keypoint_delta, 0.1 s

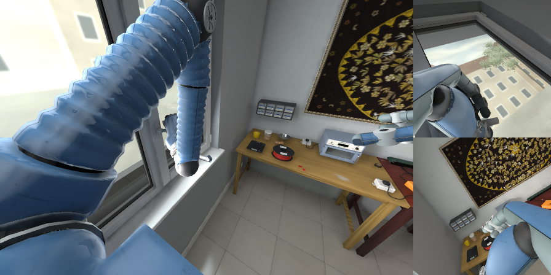R 424 150 302, -43 47 77, 87 -2 50, 154, tips 26 -17 196, 37 167 198, 7 168 200, -22 168 194. L -179 327 681, -45 41 79, 5 90 -43, 11, tips 27 -48 201, 40 -88 196, 11 -82 195, -18 -69 90. Camera 1627, 0 49 87, 100 0 0

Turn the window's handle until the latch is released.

R501501500500499499500499499t500500500 L499483494508464524505481507t502463488i500500500m499502499r500500500
